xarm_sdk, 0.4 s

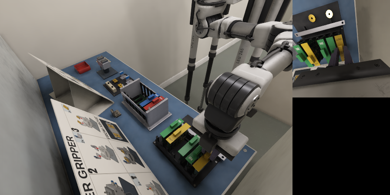R 717 359 122, 0 0 -100, 2 100 0, 16. Base. Camera 940 423 535, -39 -62 -68, -77 62 -12
arm.set_servo_cartesian([717.2, 358.8, 121.7, 179.8, 0.2, 178.6])
arm.set_gripper_position(124)
base.move(0.0, 0.0, 0.0)

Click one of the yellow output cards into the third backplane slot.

arm.set_servo_cartesian([716.8, 358.1, 114.4, 179.8, 0.2, 178.6])
base.move(-0.2, -0.1, 0.0)
